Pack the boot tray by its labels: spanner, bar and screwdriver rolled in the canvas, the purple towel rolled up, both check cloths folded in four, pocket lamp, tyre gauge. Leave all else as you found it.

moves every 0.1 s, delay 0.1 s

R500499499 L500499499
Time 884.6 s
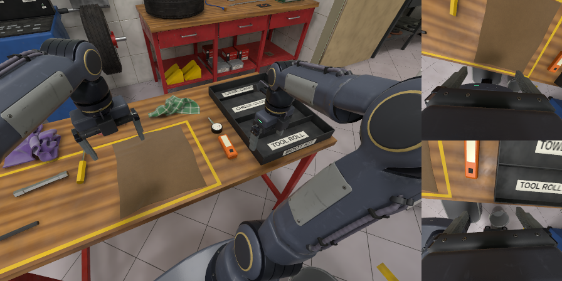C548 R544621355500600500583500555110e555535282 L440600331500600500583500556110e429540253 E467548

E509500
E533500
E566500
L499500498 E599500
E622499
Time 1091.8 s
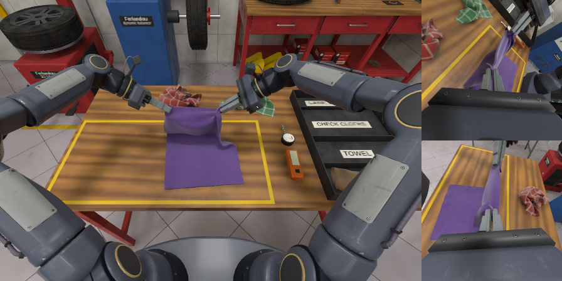C552 R508616372423563500485482597004e583556303 L465617371578563501540452422004e396567297 E500552

R503512513493506497500 L497513512494495503500
R503509509495504497500 L497509508496496502500
R503504504
R503500501499502499500 L497500501499499501500
hold
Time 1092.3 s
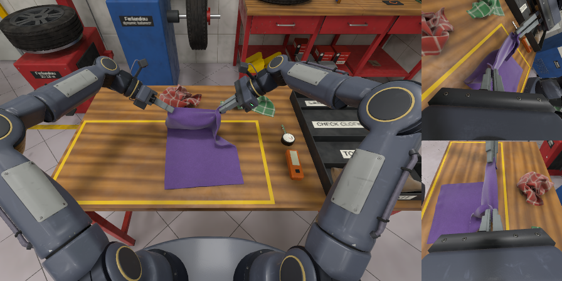C552 R508623378425566499492493599004e580560309 L465623377575566500547447429004e399570303 E500552

hold
hold
L498499499
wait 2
R504502502497503498500 L498502502498498502500
R504506506495506497500 L498506506496496503500
R503510510493508495500 L498510510494493504500
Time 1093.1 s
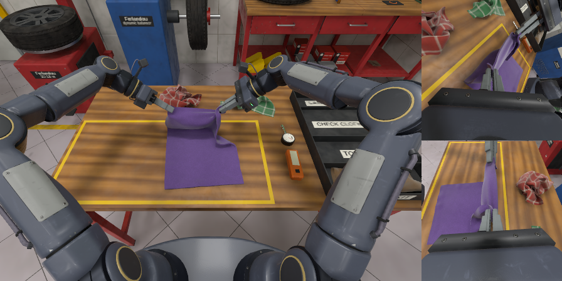C552 R508623379425567499494495600004e580560309 L465623378574567500548447430004e400570304 E500552

R503513513491510494500 L497512513493491505500
R503514514490512494500 L497513514492490505500
R503514514490512494500 L497513514491490506500
R503514513490512494500 L497513514491490506500
R504514513490512494500 L498513513492490505500
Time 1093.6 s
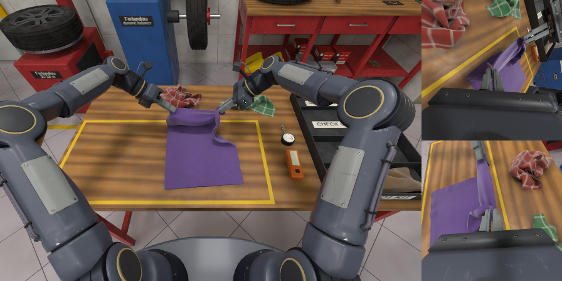C552 R508630386431573501512510599004e573563315 L464630385569573501562442447004e405572310 E500552

R504514514490512494500 L498513513492490505500
R504514514490512494500 L497514513492490506500
R504514513490512494500 L498514513492490506500
R503513513490511494500 L499514513492490506500
R503513513492511492500 L498513513493490508500
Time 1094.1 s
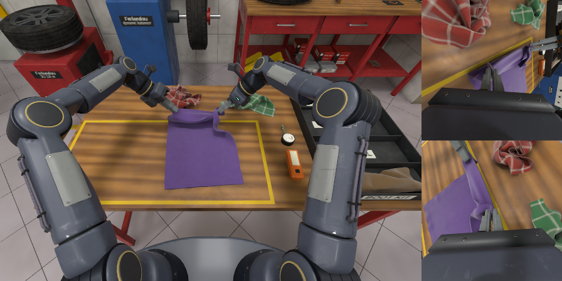C552 R508638393439579500534526591004e565568321 L464638392562579501575442468004e412576317 E500552

R502514513494511490500 L497513513494490510500
R502514513494511489500 L498514513494489511500
R502513513494511489500 L499514513495489511500
R502511512495510490500 L499512512495491510500
R501509510496508491500 L499510510496492509500
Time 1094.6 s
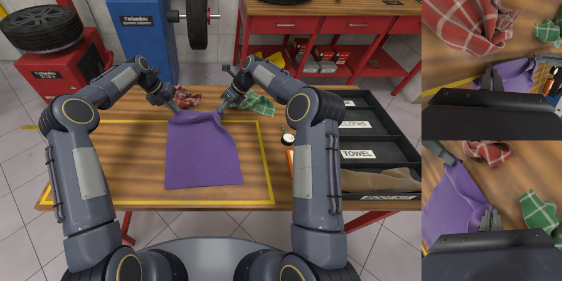C552 R508645400451587500552530580004e554576326 L464645399550587501586451487004e423579323 E500552

R502507507497506493500 L499507507497494507500
R502505505498505495500 L499504505498495505500
R502503502499503497500
hold
hold
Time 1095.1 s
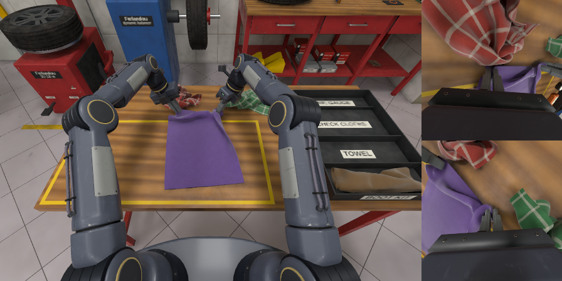C552 R508650405462592500565527571004e547582329 L464650404539592500592461500004e430583327 E500552

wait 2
R503500499500500499514 L498500499500500501514
R505500499500500499520 L496500499500500501521
R509501499 L492500500
R514501499500501500526 L487500500500499500522
R513499500 L488500500
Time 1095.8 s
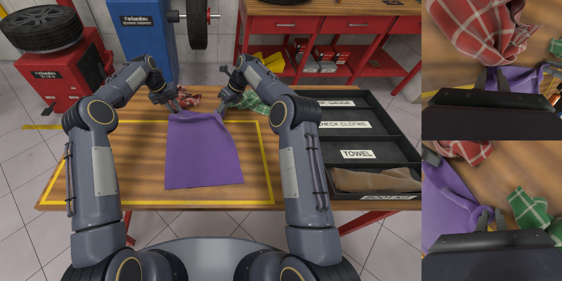C552 R511650405463593500565526571024e548582329 L462650404538593500593462500029e429583327 E500552

R513499500 L488500500
R513500500 L488500500
R514500500 L488499500
R513498500 L488499499
R512496499500500500504 L489498498500500500504
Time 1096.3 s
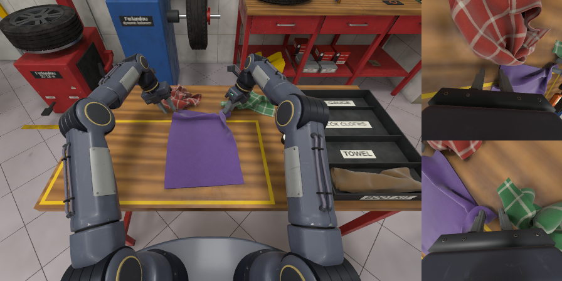C552 R518651406462593500565527571031e552582329 L455651405538592500592462501030e427585327 E500552

R509494497 L492494498500501500500
R506491496500499501503 L495491497501502500503
R504489495 L496489496502503499500
R503488494501499501500 L497487495501503499500
R502487494501499501500 L498486494501503499500
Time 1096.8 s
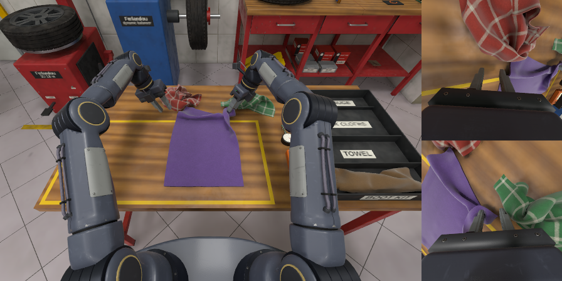C552 R522647405461592500564527571035e555580328 L451647404539592501592461497034e424584326 E500552

R503487494500499501500 L498486494501503499500
R503487495500499501503 L497486494501503499503
R503487495501499501505 L498487495501502499505
R503486494501498501500 L498487495501502499500
R503486494 L498486494502503499506
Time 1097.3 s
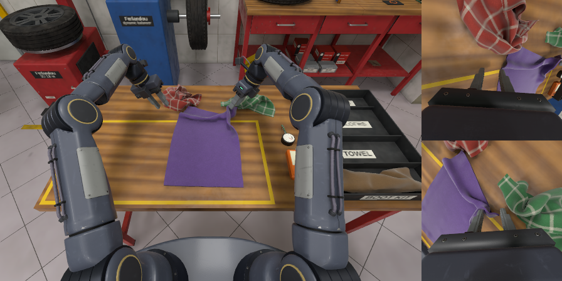C552 R523640402459591500562528573039e557574325 L449640402541591500591459492033e422580323 E500552

R502488495500499501500 L499488495502503499500
R502490496 L499490496501502499500
R502493497500500501500 L499492497500502499500
R501494497500500501505 L499494497
hold
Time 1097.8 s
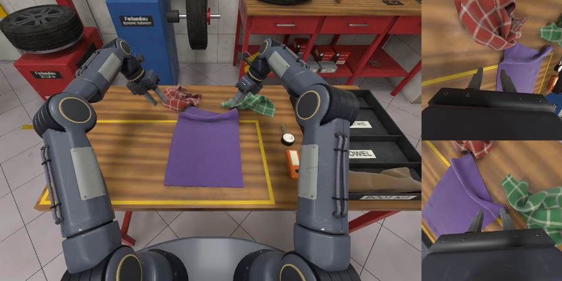C552 R524634401458591500561528574039e559571323 L448634400542591500590458487039e421577321 E500552

hold
hold
R500499499500500500497
hold
hold
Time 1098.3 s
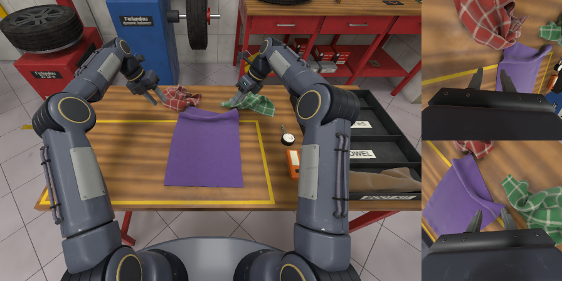C552 R524634400458591500561529574044e559571323 L448634400542591500590458487039e421577321 E500552

hold
R500498494501499501500 L502497495502503499505
R500497488502497502500 L504495490504506498503e489494492
R501495482503496503500 L506494484506509497500
R500494478503496504503 L507495481508512496505
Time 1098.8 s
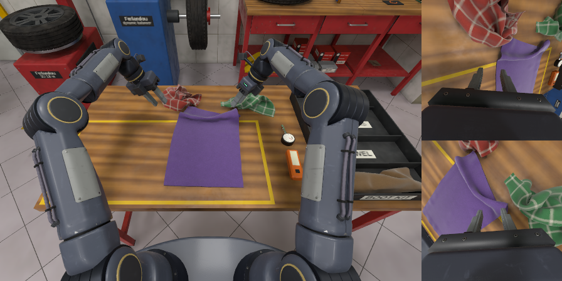C552 R524633397456590500558528576041e561568321 L450633397544590501588457480040e418575319 E500552

R500494476504496504500 L509494478508513496500
R499494476504495504505 L509494477508513496503
R499494475503495504500 L508495477508513496500
R500496474503495505506 L507495477508513495500
R500497474504495505500 L508495476508514495500
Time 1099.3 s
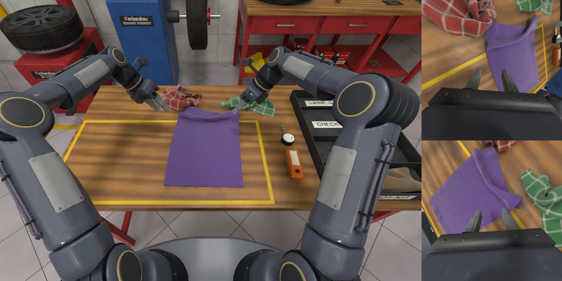C552 R524631386450587502550527582046e569557311 L454631387550586503578456455046e410567309 E500552

R500497474504495504500 L509496475508514496500
R499497474503495504500 L509497474507513496500
R500498473503495504503 L508498473508513496504
R500498473503495504500 L507499473508513496500
R500498473503495504500 L508498473507513496506
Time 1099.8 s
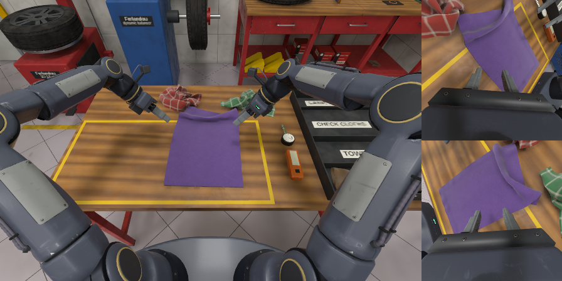C552 R523630370442581502539525589050e576551301 L459629372559581501557460428046e403562299 E500552

R500498474503495504500 L508498473507513496500
R499498473503495505500 L508499472508513495500
R499499472504495505500 L508499472509512495500
R498500469505494505506 L508500470509512495500
R496501467506494505500 L508501466509511495500
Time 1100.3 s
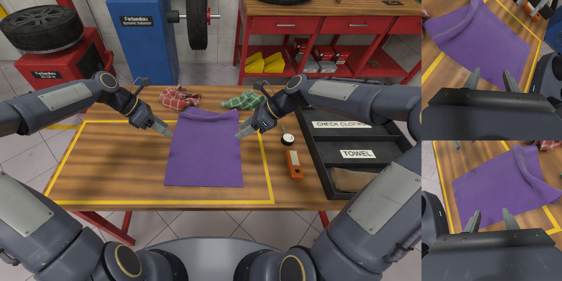C552 R523629356435576502528521594050e582546291 L463629357565576499534469411052e397559290 E500552

R494503465507494505500 L508504463510510494500
R492505463507493506500 L508506461510510494500e486501476
R491508462507493506500 L508508460510510494500e486504477
R491511464507493506497 L508510463510511493500e486506481
R492513469507493505500 L507511468510511493500e486509486
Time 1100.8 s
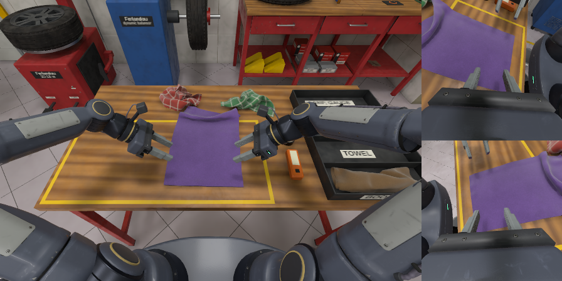C552 R519632338428569503516512598056e586543280 L467632339572569499515483403052e391558277 E500552

R492515476508493505500 L506514476510510494500e484516493
R493517484507493505507 L506515484510509495500
R496521492504496504500e509513519 L504520491506506496500
R499524497 L502524497502503498500
R500523498500499500500 L502523499
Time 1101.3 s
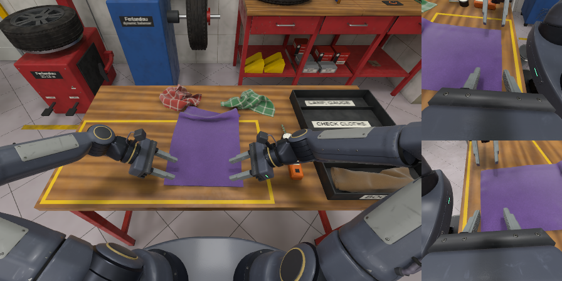C552 R515643327421561503504500600053e591547282 L470642328579561498497500400052e383567274 E500552

R500518498 L501518499
R500510498 L500510498
hold
hold
hold
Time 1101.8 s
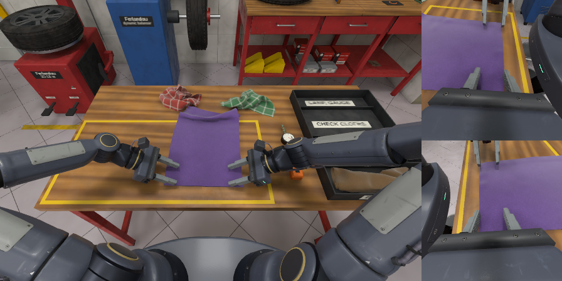C552 R515649327421561502503500600053e594552289 L471649327579561497497500400052e381572278 E500552

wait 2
R500501500 L500502500
R500503500 L500504500
R500504499 L500504500
R500504499 L500504499
R500504499 L500504498
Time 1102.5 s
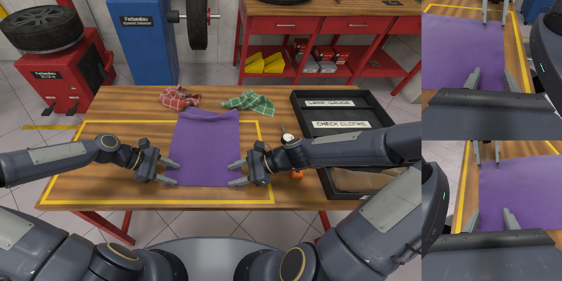C552 R515650327421562502503500600053e594553290 L471650328579561497497500400052e380573279 E500552

R500504499 L501504498
hold
R500502499500500500497 L500501499
R500502499500500500496
R500502499500500499509
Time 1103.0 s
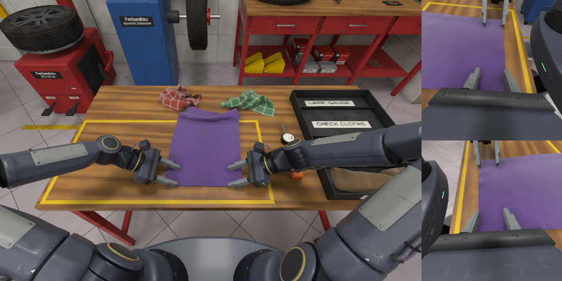C552 R515652327421561502503500600053e595554291 L471652328579561497497500400052e380574280 E500552

hold
hold
hold
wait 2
R500502500500500500492 L500501500500500501492
R500502501500500500490 L500502500500500501490
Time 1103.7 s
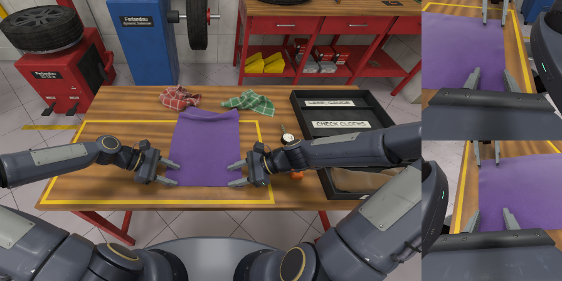C552 R515652327421561502503500600051e595554291 L471652328579561497497500400052e380575280 E500552

R500503501 L500502501
R501503501 L500502502
R501503501500501499490 L500502502
R501503501500501499490 L500502501500500501490
R501502501500500499494 L500502501500499501490
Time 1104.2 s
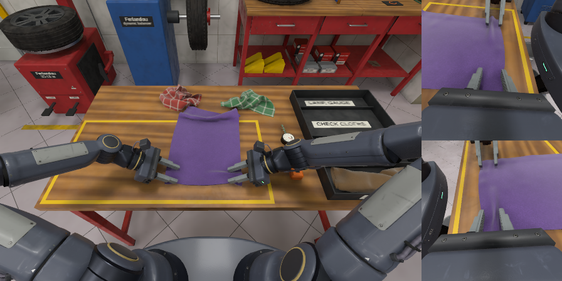C552 R515652328421561502503500600032e595555292 L471652329579561497497500400035e380575280 E500552

R501503501500500499490 L500502500500500500490
L500502501500500500500
R501502501500500499492 L500502501499500501491
hold
R501503501500500499494 L500502500500500501494
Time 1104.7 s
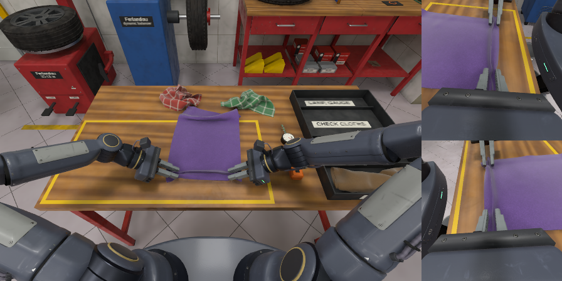C552 R515651329420561502503500600015e595555292 L471652330579561497497500400015e380575281 E500552

L500502501
R501503501500501498496 L500502501500500501494
R500503502 L500502501500500501494
R500503502500500499495 L500502501
R501503502500500499495 L500502502
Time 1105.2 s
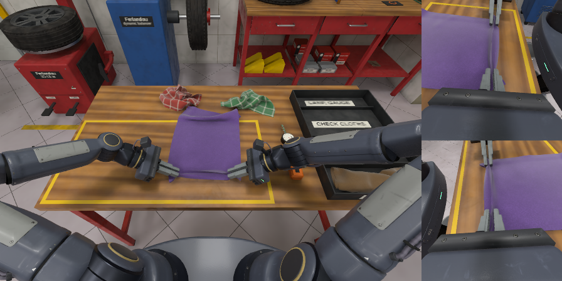C552 R515651329421561502503500600006e595555292 L471652330579561497496500400006e380575282 E500552

R501503502 L499502502
hold
hold
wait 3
R502493501499502502500 L499490501498498498500
R502482501496504505500 L499479501495496495500
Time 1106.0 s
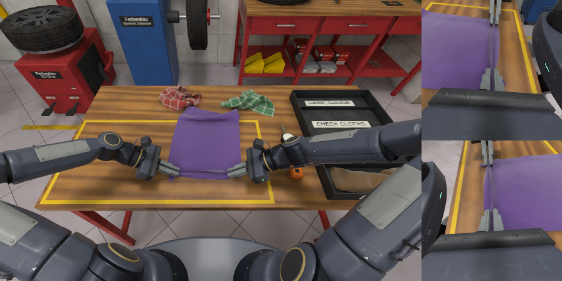C552 R515651330421561502503501600006e595555293 L471652331579561497496500400006e380575282 E500552

R501475500492505508500 L500474500492495493500
R501475500489506509500 L499476500489493492500
R501480500487507508500 L499480501486493492500
R501486500486507507500 L499485500485493494490
R501489501485508507500 L499489499485493494500
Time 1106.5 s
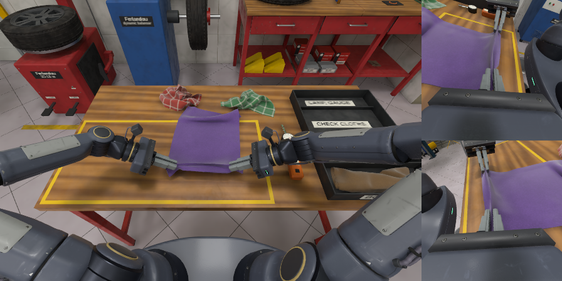C552 R515641330414551501510515598006e595552287 L470641331586551496505485401006e379574277 E500552

R501490500485507506500 L500491500485493495500
R501491500484507506500 L500492500484493495500
R502493500484507507500 L500492500484493495500
R502494500485508507500 L500494500484493495500
R501495500485507506500 L500495500484493495500
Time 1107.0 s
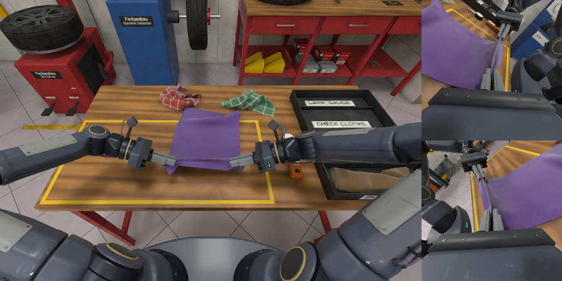C552 R515635331408539500520547586006e596552287 L470635332592539495515453413005e380574277 E500552

R500496501484507506500 L500496500484492495500
R500497501484507506500 L499498501484492495500
R501498500484506504500 L500499501484494497500
R501499500483505502500 L500499501483495499500
R501499500483505502500 L500500500483495499500
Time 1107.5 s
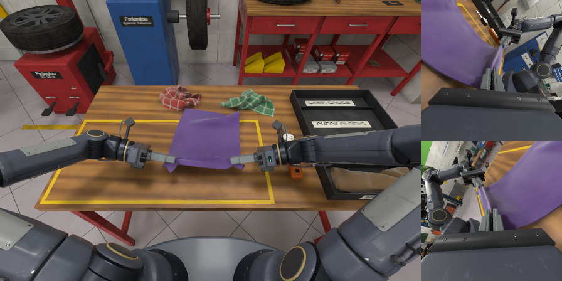C552 R515633332405530502525572565006e597554289 L471634332595530497520428433005e379574278 E500552

R500499500483505502500 L499500500483495499500
R501500500483505502500 L499500500483495500500
R501500500483505502500 L500500500483495500500
R501500500483505501500 L500500500483495499500
R501500500483505501500 L499499500483495499500
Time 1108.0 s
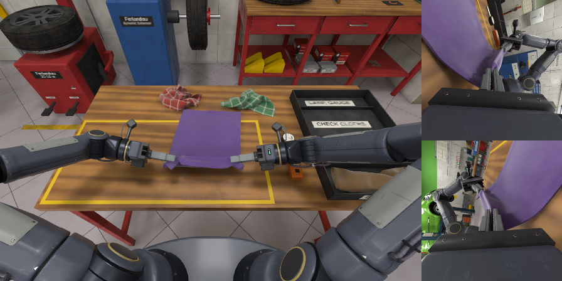C552 R515633332404528502526590536006e596555291 L471634333596528496525411462005e382572280 E500552

R501500500483505502500 L499500500483495500500
R501500501483505502500 L500500500482495500500
R500500501483505502500 L500500500482495499500
R500500500483505502500 L499500500483495499500
R501500500483505502500 L499500500483495500500
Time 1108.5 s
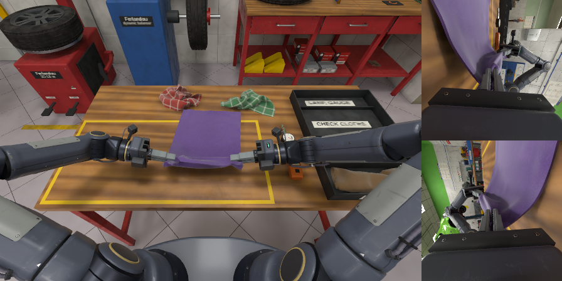C552 R515634333403525502526597503006e595555292 L471634334597525497525403496005e384570282 E500552

R501500500482505501500 L500500500483495500500
R501500500482505501500 L500501500483496500500
R500500500483505501500 L499501501482496500500
R501501500483504501500 L499500501482495501500
R501501500482504501500 L499500500482495501500
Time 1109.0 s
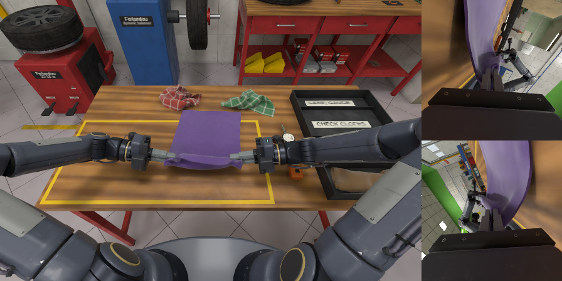C552 R515634334403524503522593469006e594555294 L471634334597524497523407530005e386569284 E500552

R501501500483505500500 L500500500483496500500
R501501501483505500500 L499500500483496501500
R501501500483504501500 L499501500483496501500
R502501500483504501500 L500501501483495501500
R501500500483505500500 L500501501483495501500
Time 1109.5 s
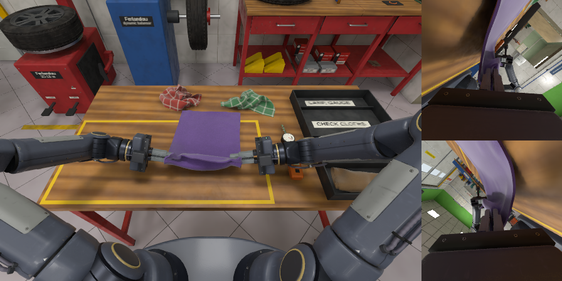C552 R515635334403524503517577439006e592555295 L470635335597524497521423560005e389566286 E500552

R501500500483505500500 L500501500483496501500
R501501500483504501500 L499501500483496500500
R501501501482504501500 L499501500482496500500
R501501501482504500500 L500501500482496501500
R501501500483504500500 L500500500483496501500
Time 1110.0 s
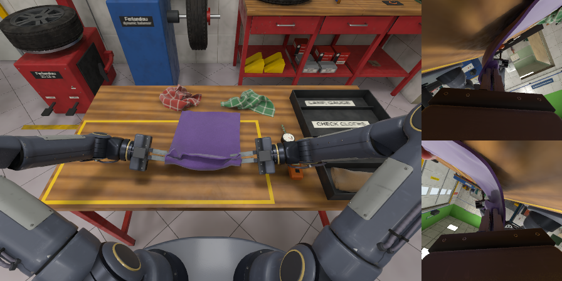C552 R515636335403524503511555417006e591555296 L470635336597524497516444582005e391565288 E500552

R501501500485504501500 L499501500485496501500
R501501500487504501500 L499501500487496501500
R501501499490503500500 L500501500490497500500
R501500499493502500500 L500500499493498500500
R501499499496501500500
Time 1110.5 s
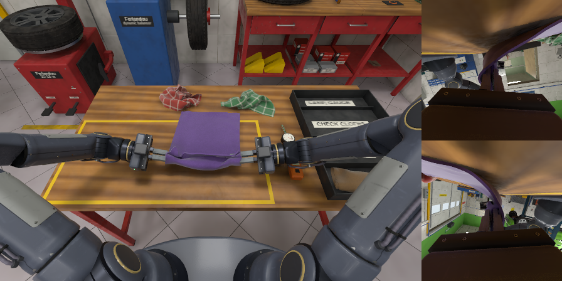C552 R515636335403524503504528404006e589555297 L471636336597524498509472595005e393564290 E500552

hold
hold
R500500499497501500500 L499500499496499500500
R500500499492502500500 L500500499492498501500
R500500499487503501500 L500499500488497501500
